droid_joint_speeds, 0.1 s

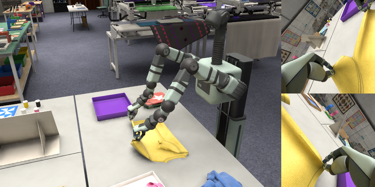R joints 124 -7 7 108 9 32 9, 563 -148 45, 18 0 -98, 98 1 18, 0, tips 11 35 103, 18 43 104, 6 38 53, -9 36 47. L joints 125 -10 -18 94 -35 14 -19, 608 157 99, 16 0 -99, -86 50 -13, 0, tips 14 -34 103, 15 -46 104, 5 -38 53, -9 -36 47. Torso joints 709. Base. Camera 896 1185 893, -26 -86 -44, -95 30 -3

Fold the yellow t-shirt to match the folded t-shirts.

[0.01, -0.02, 0.01, 0.16, 0.06, 0.30, 0.07, 1.00, 0.000, 0.000, 0.000, -0.006, -0.011, -0.001, 0.000, 0.000, 0.000, 0.000, 0.000, 0.000, 0.24, 0.08, 0.16, 0.41, 0.09, 0.21, -0.26, 1.00, 0.000, 0.000, 0.000, 0.000, 0.000, 0.000, 0.000, 0.000, 0.000, 0.000, 0.000, 0.000, 0.007, 0.000, 0.000, 0.00]
